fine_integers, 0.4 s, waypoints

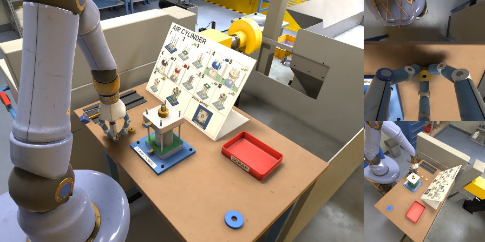R 348 210 20, 0 0 -100, 58 81 0, 19, tips 0 -17 144, 14 8 144, -17 10 145. Base. Camera 1 -407 646, 57 52 -64, 69 -72 3
34813,20969,2025,-9649,-29887,19,1894,0,-1656,14422,1440,764,14447,-1692,978,14459,0,0,0

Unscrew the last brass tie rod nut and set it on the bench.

34893,21056,1372,-9655,-29896,3,394,100,746,13020,-1747,-757,11951,1725,-898,11756,6,-7,-3
